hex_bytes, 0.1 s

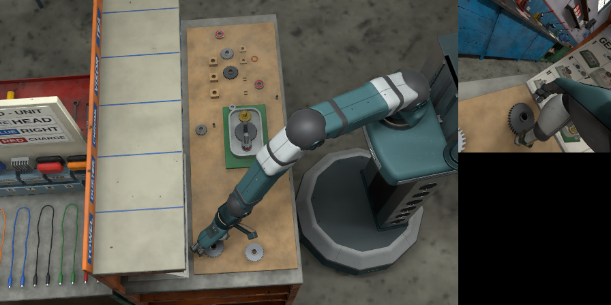R -128 1771 400, 0 100 0, -87 0 -49, 78, tips 15 0 125, 23 93 125, 6 93 125. Camera 1827, -4 93 37, 100 4 0

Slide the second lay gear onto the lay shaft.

7F87FB85C8008008002EE800800800800800800800800800
